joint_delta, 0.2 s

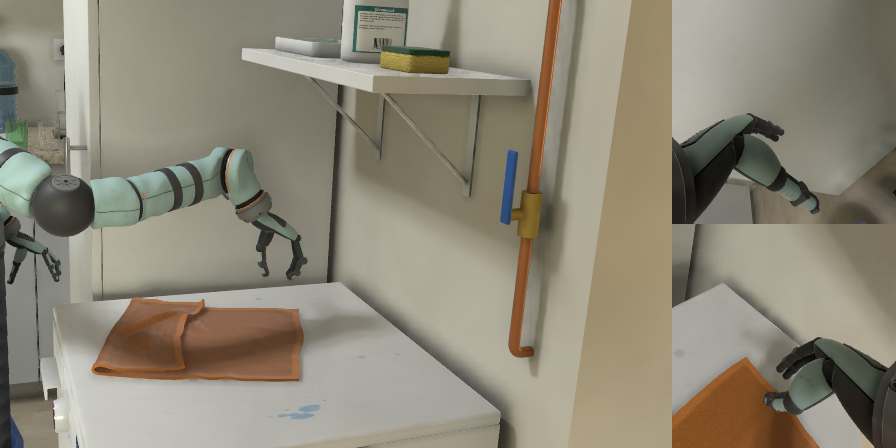R joints 50 54 -32 77 70 -83 61, 616 -366 946, -5 1 -100, 97 -22 -5, 30, tips 13 18 104, 18 60 105, 4 60 105. L joints -35 15 -13 133 17 -65 30, 236 239 762, 0 0 -100, -100 0 0, 81, tips 13 10 103, 18 -89 104, 3 -89 105. Torso joints 280. Camera 156 -1658 1390, 39 89 -25, 92 -39 6

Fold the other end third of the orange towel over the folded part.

R555455489401482526447499t500501500i500500500m500500500 L499500500501500501500500
